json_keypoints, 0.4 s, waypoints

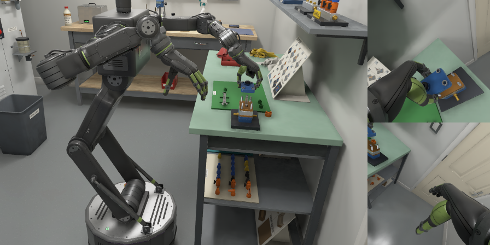R 342 -452 1137, 1 -1 -100, 100 0 1, 96, tips 15 -12 123, 21 106 124, 4 106 125, -13 107 122, -28 104 102. L 573 -11 1023, 0 1 -100, -100 1 0, 52, tips 16 -11 124, 24 -78 125, 7 -78 125, -10 -42 56, -22 -42 51. Base. Camera 450 -1364 1489, -11 89 -44, 99 13 2
{"right": {"points": [340.8, -450.7, 1256.6, 283.8, -451.8, 1136.1, 399.8, -451.7, 1137.0], "thumb": [15.0, -12.0, 123.1], "index": [21.1, 105.7, 124.2], "middle": [4.0, 106.3, 125.3], "ring": [-12.5, 106.7, 121.6], "little": [-28.1, 104.4, 102.2]}, "left": {"points": [572.3, -11.7, 1142.7, 536.7, -10.8, 1022.6, 608.7, -11.2, 1022.9], "thumb": [15.9, -10.8, 124.4], "index": [24.0, -77.8, 125.2], "middle": [7.0, -77.8, 125.4], "ring": [-10.4, -42.0, 56.0], "little": [-21.8, -41.7, 51.1]}, "base": [0.0, 0.0, 0.000]}

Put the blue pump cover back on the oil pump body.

{"right": {"points": [340.6, -450.0, 1256.6, 283.6, -451.2, 1136.2, 399.6, -451.0, 1137.1]}, "left": {"points": [570.8, -34.7, 1129.2, 542.7, -34.0, 1009.0, 600.2, -34.3, 1009.4], "thumb": [18.1, -42.6, 117.6], "index": [22.7, -61.4, 122.2], "middle": [6.3, -61.4, 121.0], "ring": [-10.6, -42.3, 55.7], "little": [-21.4, -41.6, 51.1]}, "base": [0.0, 0.1, 0.000]}
